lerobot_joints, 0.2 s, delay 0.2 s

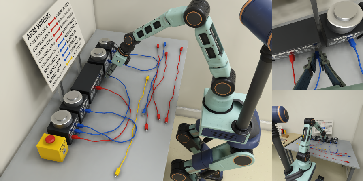R joints 3 23 -8 108 22 22 -28, 621 -71 57, 49 1 -87, 1 -100 -1, 13. Torso joints 205. Base. Camera 188 1059 1055, 17 -71 -68, -97 -24 0
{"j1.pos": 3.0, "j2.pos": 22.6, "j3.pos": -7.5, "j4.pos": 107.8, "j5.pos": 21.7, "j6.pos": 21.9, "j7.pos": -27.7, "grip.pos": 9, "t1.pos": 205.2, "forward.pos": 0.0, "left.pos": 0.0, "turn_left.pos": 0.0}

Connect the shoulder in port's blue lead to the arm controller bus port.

{"j1.pos": 1.9, "j2.pos": 24.2, "j3.pos": -8.4, "j4.pos": 105.3, "j5.pos": 20.7, "j6.pos": 22.6, "j7.pos": -26.4, "grip.pos": 0, "t1.pos": 205.2, "forward.pos": 0.0, "left.pos": 0.0, "turn_left.pos": 0.0}
